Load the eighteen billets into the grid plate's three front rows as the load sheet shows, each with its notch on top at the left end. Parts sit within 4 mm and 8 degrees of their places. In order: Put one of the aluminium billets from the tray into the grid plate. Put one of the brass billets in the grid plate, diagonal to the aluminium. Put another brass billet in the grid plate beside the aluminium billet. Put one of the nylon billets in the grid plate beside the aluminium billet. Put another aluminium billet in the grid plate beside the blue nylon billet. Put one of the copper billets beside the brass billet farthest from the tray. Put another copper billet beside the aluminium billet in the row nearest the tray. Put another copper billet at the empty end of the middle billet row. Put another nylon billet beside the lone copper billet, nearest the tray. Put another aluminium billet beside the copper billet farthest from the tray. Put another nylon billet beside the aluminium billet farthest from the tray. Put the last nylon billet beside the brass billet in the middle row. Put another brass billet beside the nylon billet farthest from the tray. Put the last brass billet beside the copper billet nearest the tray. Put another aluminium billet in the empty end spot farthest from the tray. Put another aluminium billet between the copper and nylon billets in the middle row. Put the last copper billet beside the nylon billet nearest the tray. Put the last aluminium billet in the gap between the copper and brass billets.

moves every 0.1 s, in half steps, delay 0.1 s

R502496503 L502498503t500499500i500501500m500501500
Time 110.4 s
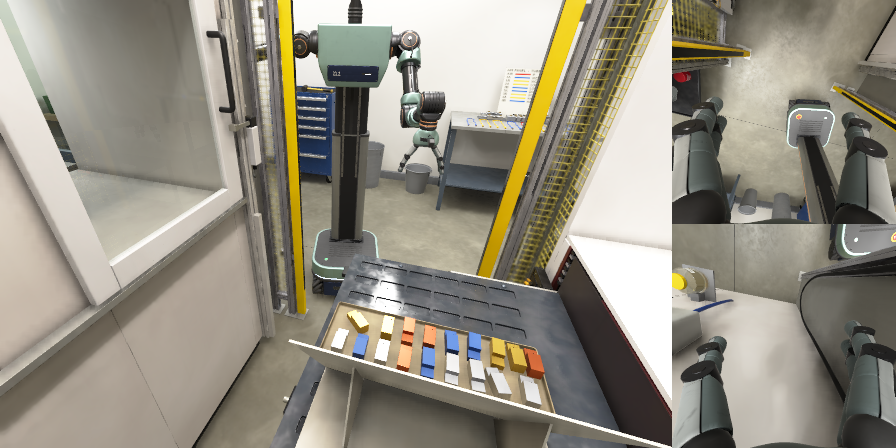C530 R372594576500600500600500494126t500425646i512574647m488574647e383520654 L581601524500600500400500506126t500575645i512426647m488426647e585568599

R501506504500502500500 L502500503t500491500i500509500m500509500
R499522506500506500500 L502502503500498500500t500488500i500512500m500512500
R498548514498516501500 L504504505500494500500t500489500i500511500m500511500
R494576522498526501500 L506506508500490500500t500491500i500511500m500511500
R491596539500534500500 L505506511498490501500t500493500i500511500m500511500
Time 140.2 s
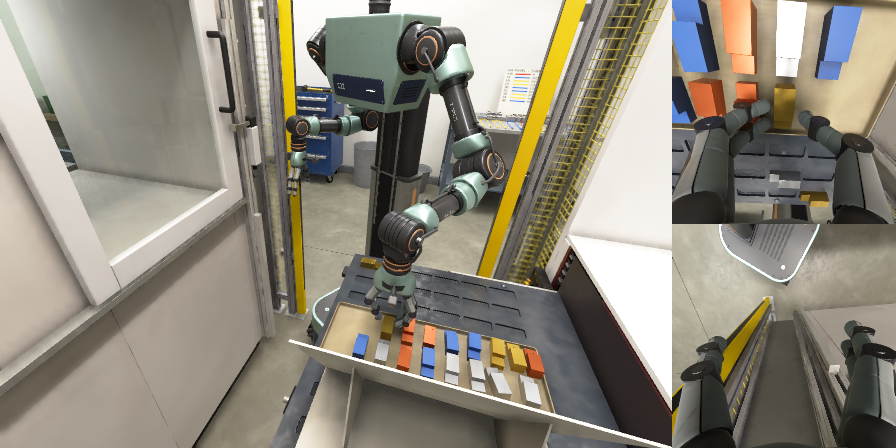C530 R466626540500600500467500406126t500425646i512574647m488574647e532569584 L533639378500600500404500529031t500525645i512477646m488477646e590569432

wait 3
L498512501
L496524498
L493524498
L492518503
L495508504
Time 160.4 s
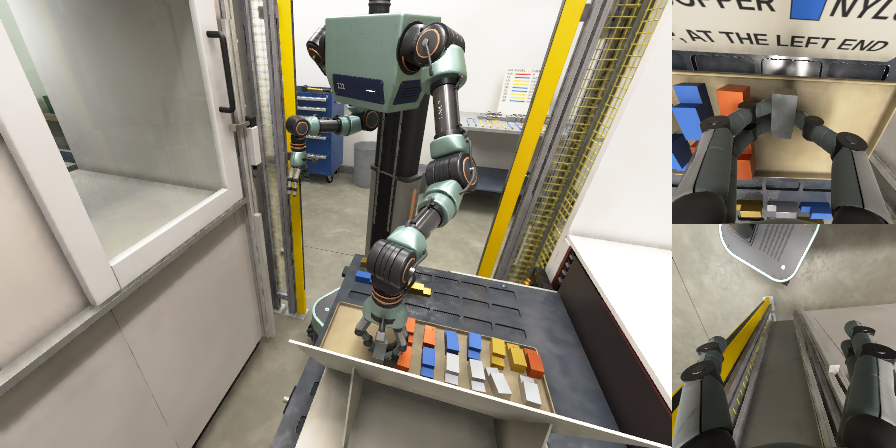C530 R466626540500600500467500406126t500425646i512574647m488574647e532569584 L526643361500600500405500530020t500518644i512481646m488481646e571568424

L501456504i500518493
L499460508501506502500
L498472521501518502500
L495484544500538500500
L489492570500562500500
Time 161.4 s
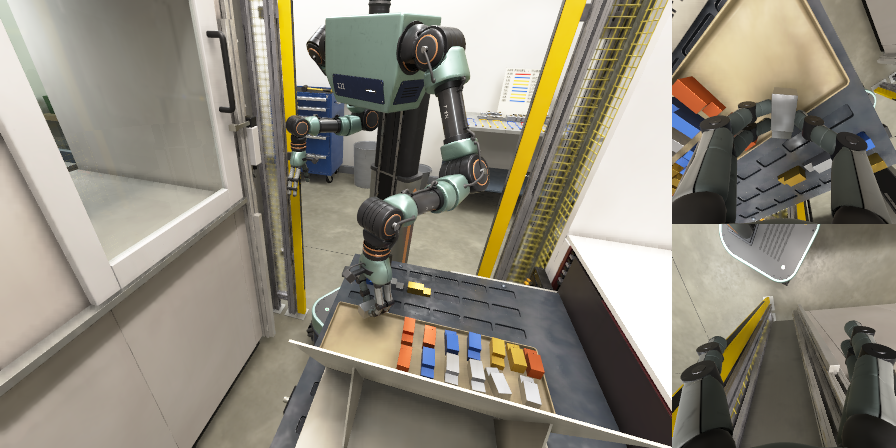C530 R466626540500600500467500406126t500425646i512574647m488574647e532569584 L522634393500600499475501597020t500518644i512481646m488481646e584575442

L486498592500584500500
L489506573502566499500
L493520548502544499500
L496530525500524500500
L500534510
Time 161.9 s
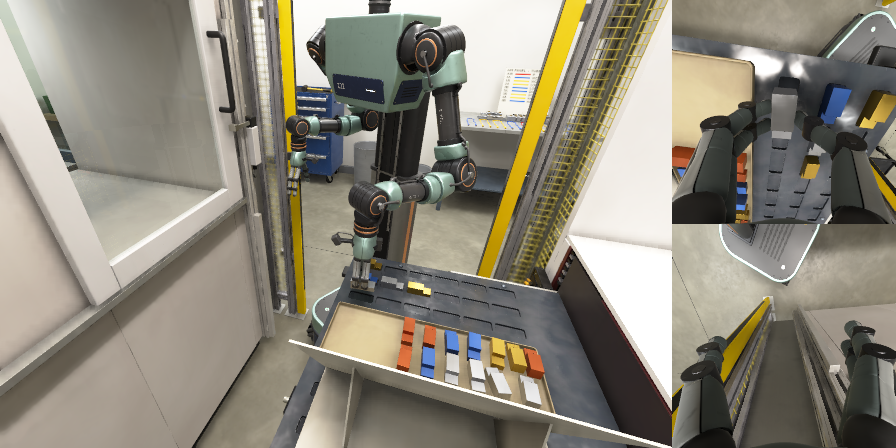C530 R466626540500600500467500406126t500425646i512574647m488574647e532569584 L519637409500600500527500596020t500518644i512481646m488481646e583580456

L501528502
L500518500
L500508500
L501502502t500479491
hold
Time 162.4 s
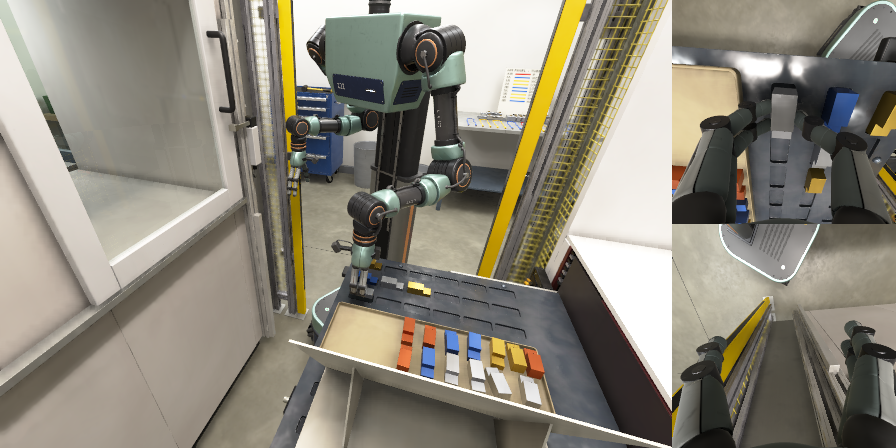C530 R466626540500600500467500406126t500425646i512574647m488574647e532569584 L519644410500600500529500596020t500518644i512481646m488481646e582581458

hold
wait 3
L500500500
Lt500480492
hold
Li500517494m500516494
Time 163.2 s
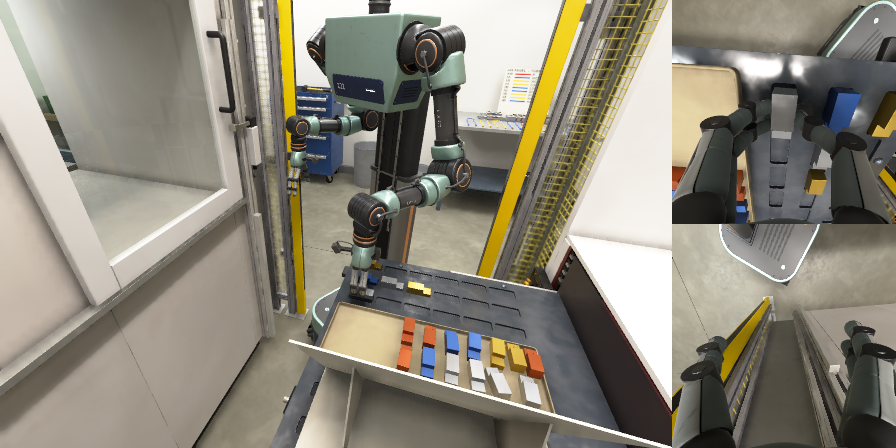C530 R466626540500600500467500406126t500425646i512574647m488574647e532569584 L519644409500600500529500596020t500518645i512481646m488481646e582581458

hold
Lt500481492i500516494
L498506501t500482492m500515494
L497514500500498500500
L497514500
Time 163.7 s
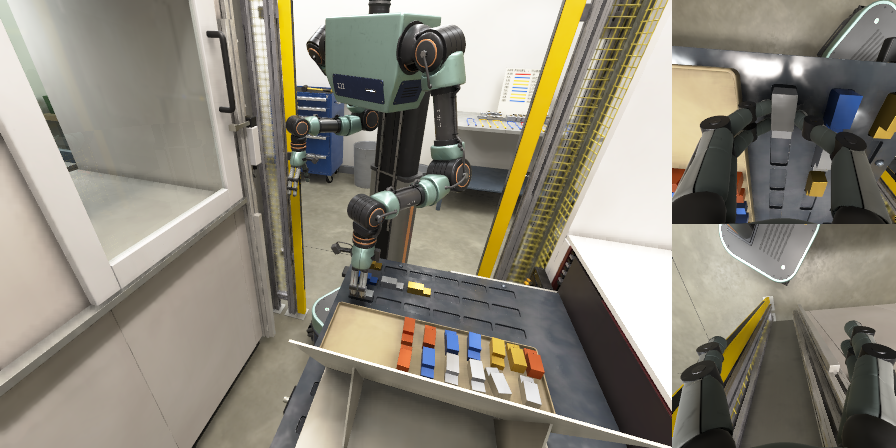C530 R466626540500600500467500406126t500425646i512574647m488574647e532569584 L519646409500600500528500596020t500518645i512481646m488481646e581581458

L500512500
L501506502
hold
hold
hold
hold
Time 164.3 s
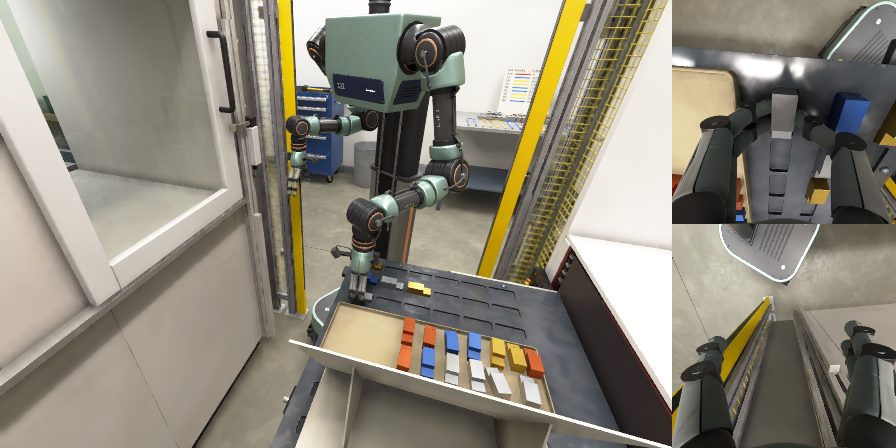C530 R466626540500600500467500406126t500425646i512574647m488574647e532569584 L519647409500600499528501596020t500518645i512481646m488481646e581581458

L501500502
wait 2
L501502502502500499500t500491497i500508498m500508498
Lt500501500i500501500m500501500
Lt500502500i500499500m500499500
L501498502t500502500i500497500m500497500
L501482502t500503500i500496500m500496500
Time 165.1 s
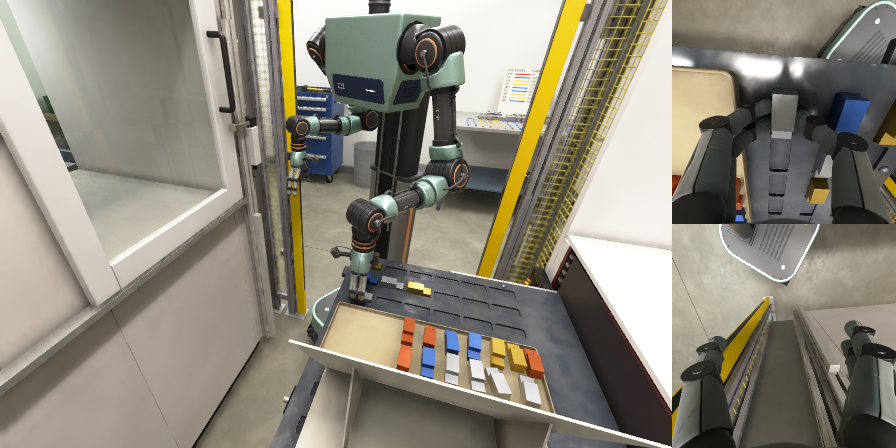C530 R466627540500600500467500406126t500425646i512574647m488574647e532569584 L519647409500600500528500596025t500521645i512479647m488478646e581581458

L500466500
L500458500m500499500
L502456499500498500500t500502500
L506466488500488500500t500502500
L513478471500474500500t500502500
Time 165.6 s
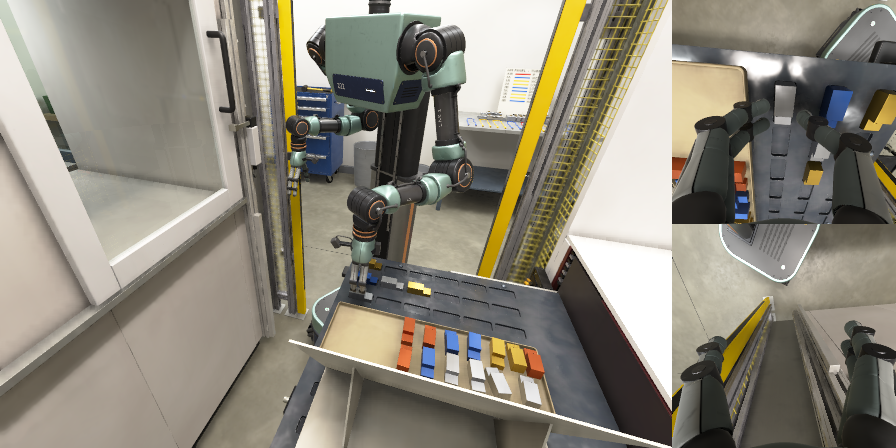C530 R466626540500600500467500406126t500425646i512574647m488574647e532569584 L520637407500600500521500598031t500524645i512476647m488477646e583580455

L522488442501452502500
L532496415501430502500m500499500
L540500396500416500500
L543500389500408500500
L543498386500404500500
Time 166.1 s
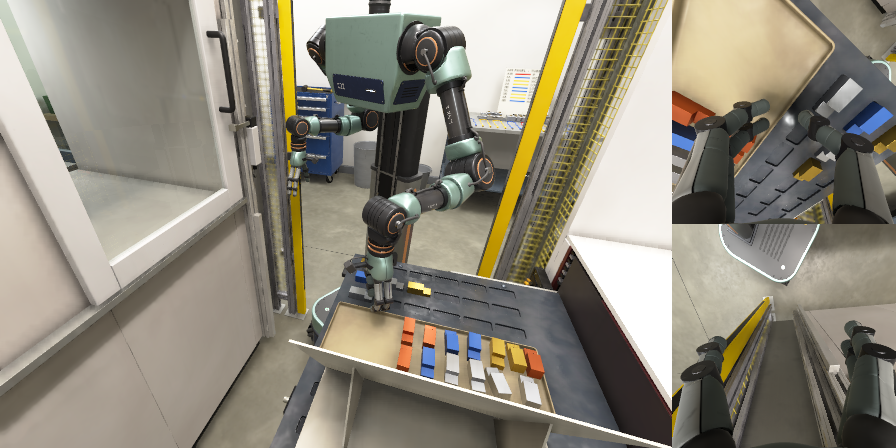C530 R466626540499600500467500406126t500425646i512574647m488574647e532569584 L530637381500600501450499586032t500525645i512476647m488476646e588571435

L543496389499408498500
L540496399499416498500
L533498414497426500500
L523502441497448500500
L515506467497470500500
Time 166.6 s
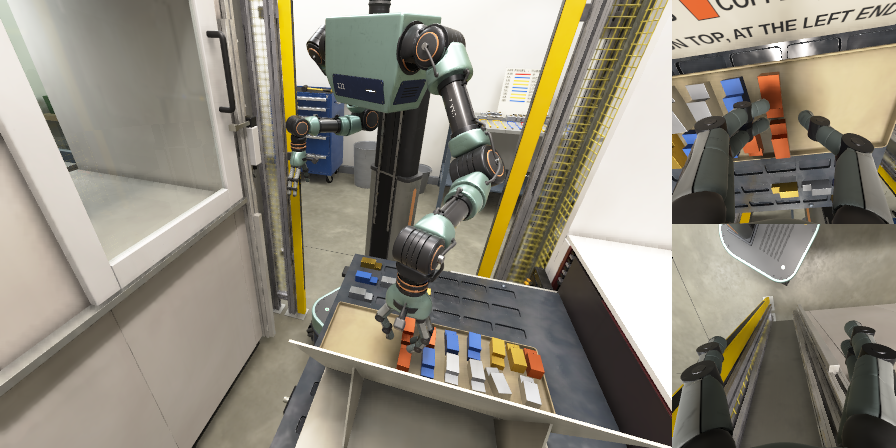C530 R466626540500600500467500406126t500425646i512574647m488574647e532569584 L538638358500600501407499538032t500525645i512476647m488476646e583564422

L509508486497484500500
L502508499
L500504503
L500500503500502500500
hold
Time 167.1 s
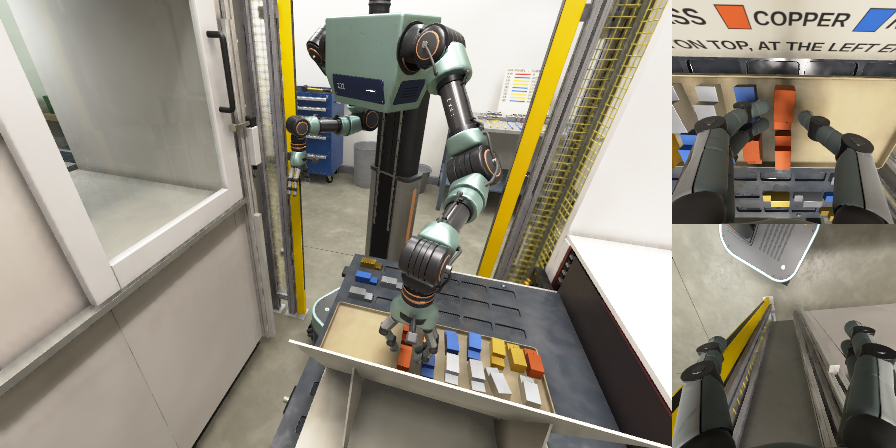C530 R466626540500600500467500406126t500425646i512574647m488574647e532569584 L539639356500600500406500534032t500525645i512476647m488476646e581564421

L500498503
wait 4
L500496503
hold
L500496503
hold
hold
L499510498
L495522494
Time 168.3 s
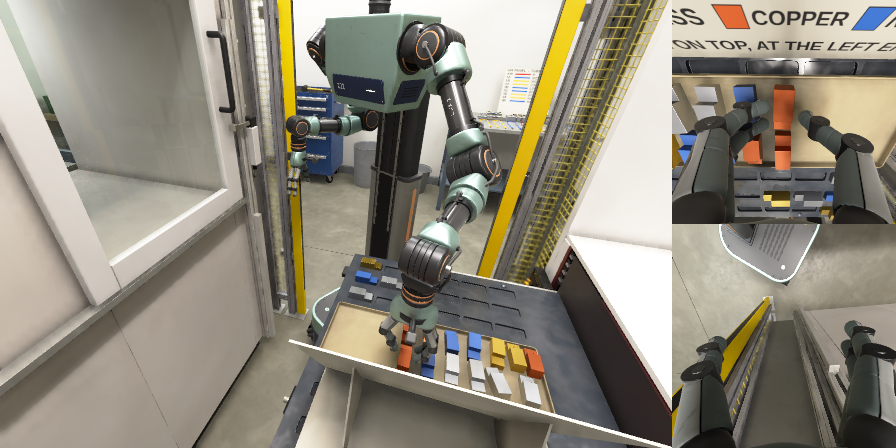C530 R466626540500600500467500406126t500425646i512574647m488574647e532569584 L539640356500600500406500534032t500525645i512476647m488476646e580564421

L493524498
L492516503
L495508504
L498500504
Lm500501500
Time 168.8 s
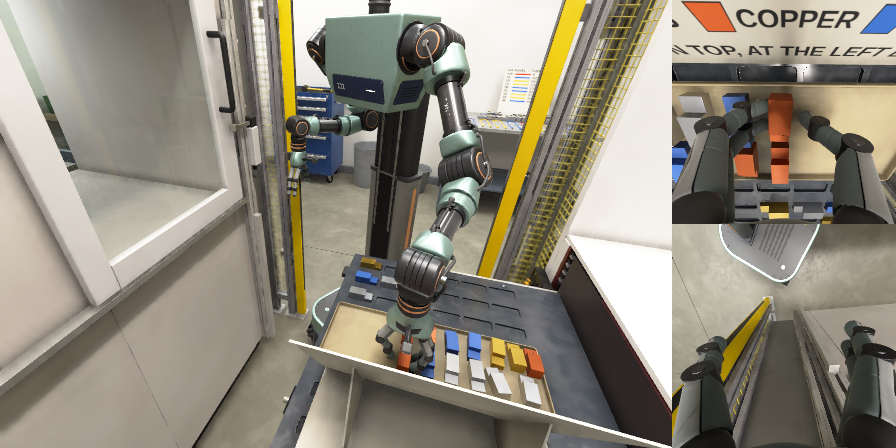C530 R466626540500600500467500406126t500425646i512574647m488574647e532569584 L537645356500600501406500534032t500525645i512476647m488475646e576565421

hold
Lt500496500m500504500
Lt500495500m500505500
Lm500499500
Lt500495500m500499500
Lt500498499i500502499m500503499
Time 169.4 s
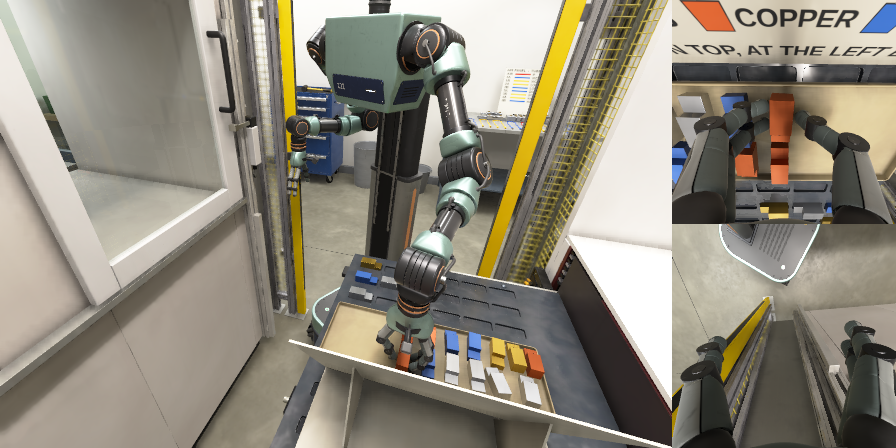C530 R466626540500600500467500406126t500425646i512574647m488574647e532569584 L537645356500600500406500534026t500519645i512476647m488476647e577565421

Lt500491497i500509498m500510498
Lt500482492i500516495m500518495
Lt500476488i500520493m500522492
L500494503
L500482503i500519493
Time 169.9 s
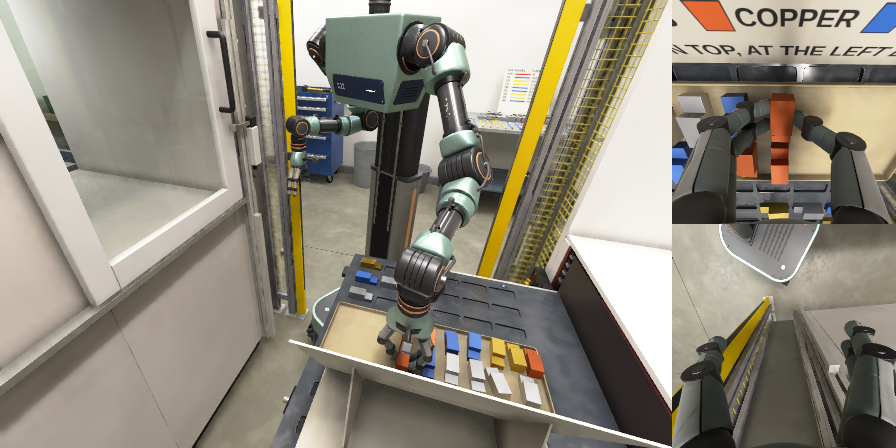C530 R466626540500600500467500406126t500425646i512574647m488574647e532569584 L537645356500600501406500534020t500516644i512480646m488480646e577565422

L501468502
L501456502
L501454504
L502464516499508498500
L503476535500518500500
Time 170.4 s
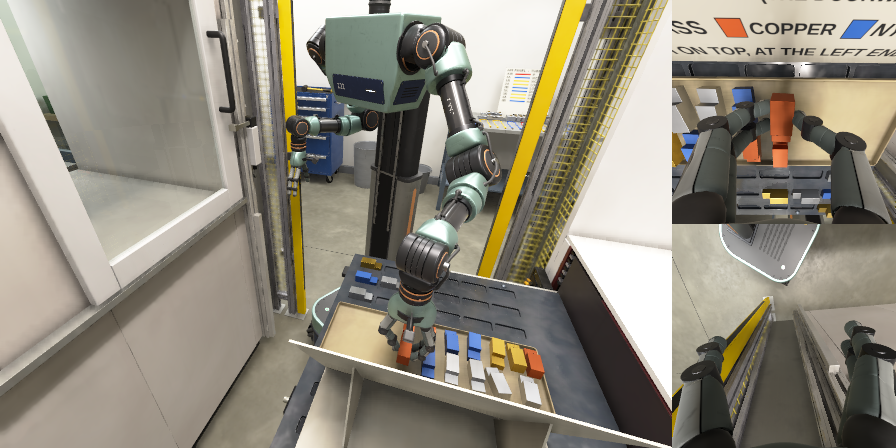C530 R466626540500600500467500406126t500425646i512574647m488574647e532569584 L537636357500600500407500536020t500516644i512480646m488480646e582563421

L507486567500534500500
L510494595500548500500
L514496614500558500500
L514496621500562500500
L514496624502564499500
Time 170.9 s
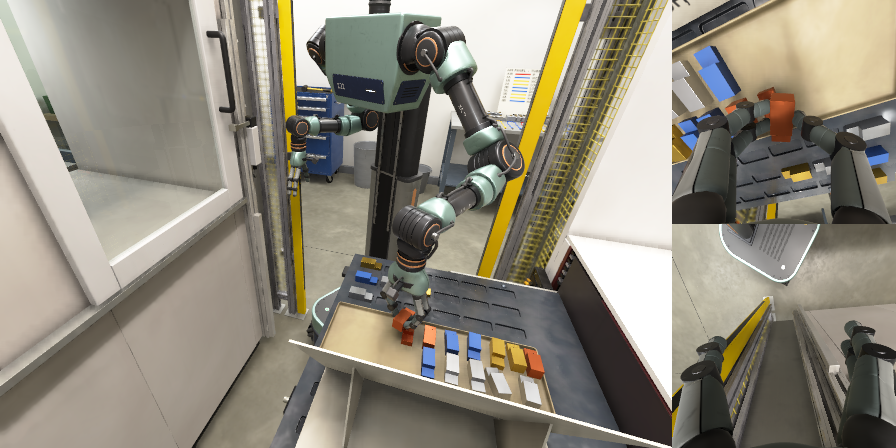C530 R466626540500600500467500406126t500425646i512574647m488574647e532569584 L540635382500600499433501574020t500516644i512480646m488480646e601562431

L512496625503566500500
L512498625503566500500
L512498625502564499500
L513498627502564499500
L513496622500562500500
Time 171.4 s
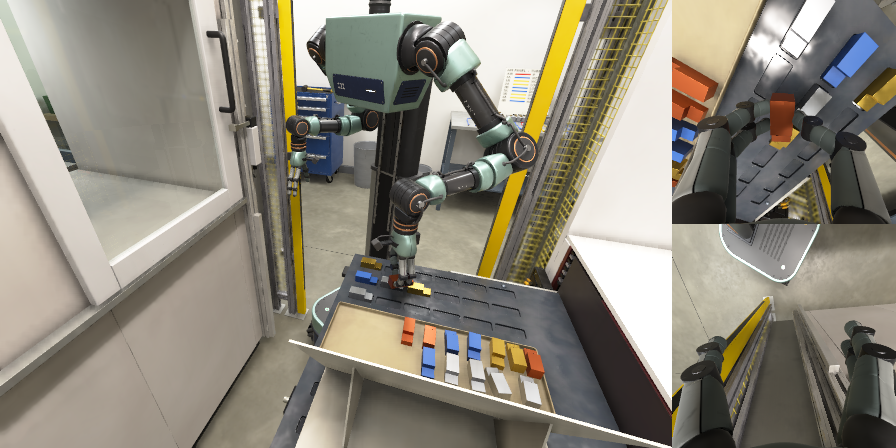C530 R466626540500600500467500406126t500425646i512574647m488574647e532569584 L544635416500600499488501599020t500516644i512480646m488480646e615562449

L512496611500558500500
L509500593502550499500
L505512568502536499500
L502526540502520499500
L501532519502510499500
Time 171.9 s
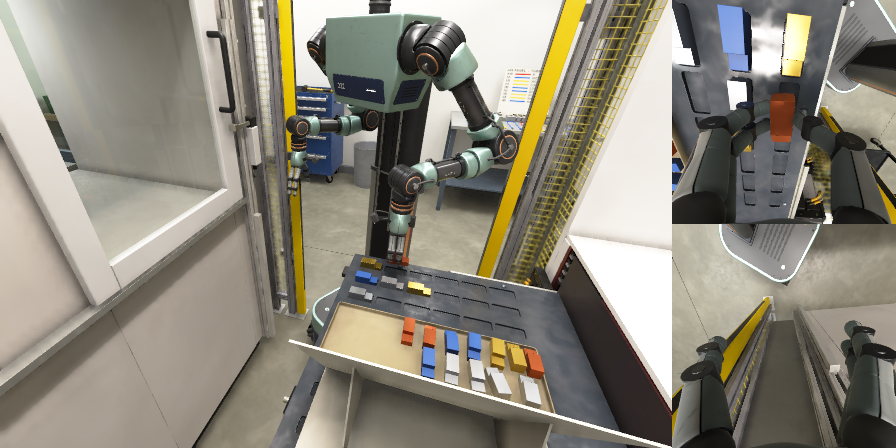C530 R466626540499600500467500406126t500425646i512574647m488574647e532569584 L546639439500600500529500596019t500516644i512480646m488480646e615566474

L501530504
L500522500
L498514501
L498504501
hold
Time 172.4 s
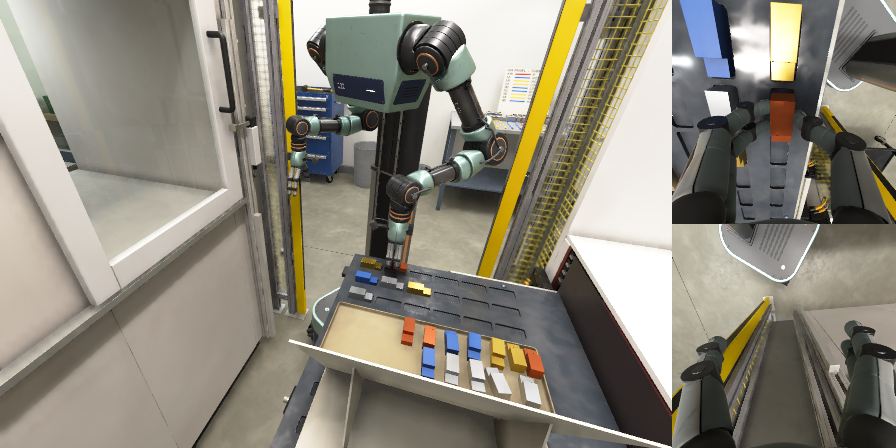C530 R466626540499600500467500406126t500425646i512574647m488574647e532569584 L546644439501600500530500596019t500516644i512480646m488480646e613568478

hold
L500498500
hold
L497506500500502500500
L497512500
L497514500
L498512501498500501500
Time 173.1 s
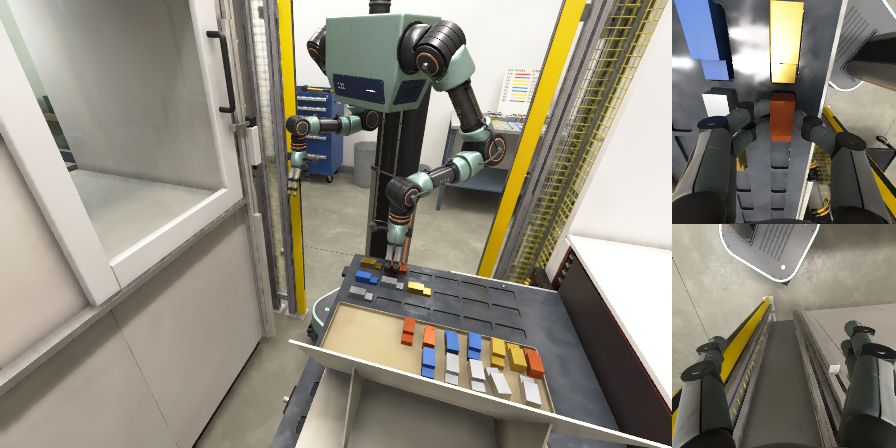C530 R466626540499600500467500406126t500425646i512574647m488574647e532569584 L546646438500600500530500595019t500516644i512480646m488480646e611569478

hold
hold
L501502502t500483493i500514496m500516495
L500502500t500494498i500505499m500505499
L499500498502500499500t500501500i500499500m500499500
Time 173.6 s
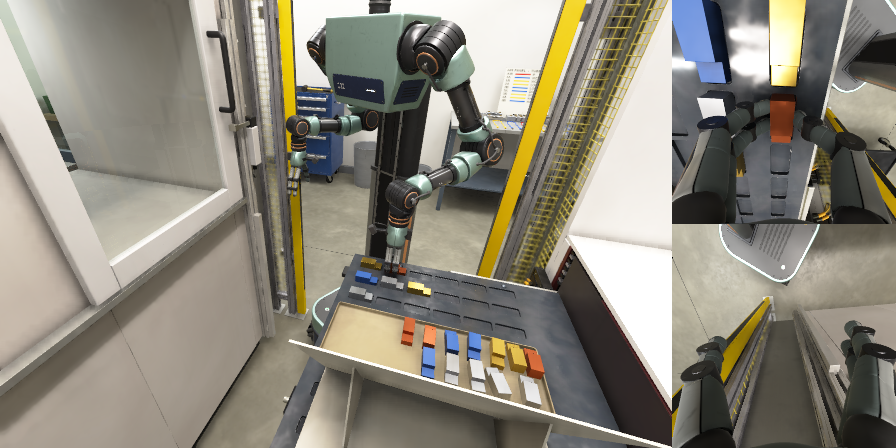C530 R466626540499600500467500406126t500425646i512574647m488574647e532569584 L546647438500600499531501595021t500517644i512479646m488479646e611569479

L500496497t500502500i500498500m500498500
L500482497t500503500i500497500m500497500
L500468500
L498460501i500499500m500499500
L499456498500502500500t500503500
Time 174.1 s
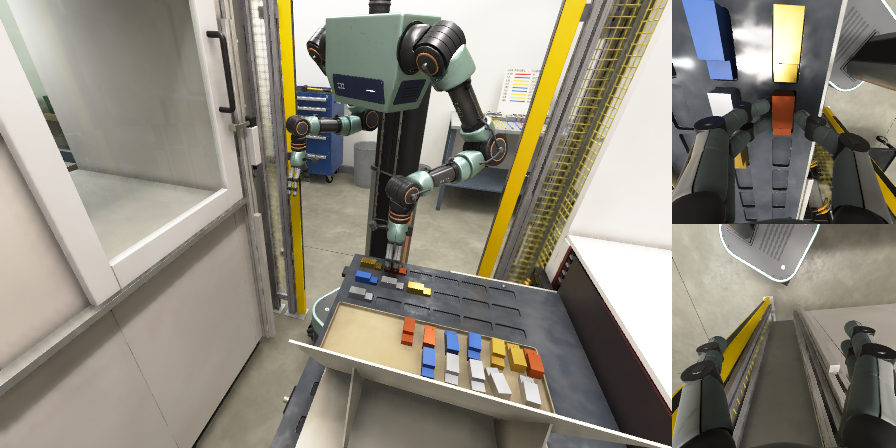C530 R466626540499600500467500406126t500425646i512574647m488574647e532569584 L546640438500600500531500595027t500521645i512476646m488477647e613567476

L499466486500512500500t500503500
L500478466500526500500t500504501
L499490431500550500500
L498498400500574500500m500499500
L500500381500588500500
